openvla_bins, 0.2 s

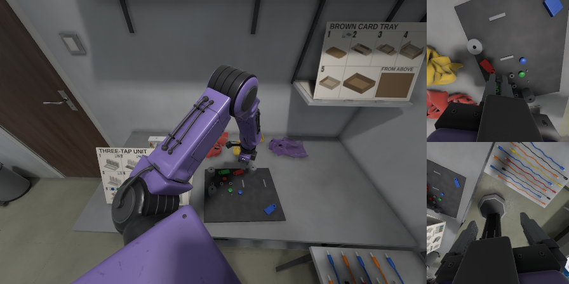R 371 207 202, 0 70 71, 60 57 -56, 94. L 155 121 786, 0 71 71, -42 64 -64, 13. Base. Head 53 45. Camera 782, 0 -70 -71

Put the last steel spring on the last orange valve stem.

128 128 128 128 128 128 255 97 100 142 127 94 93 21 128 128 128 128 128
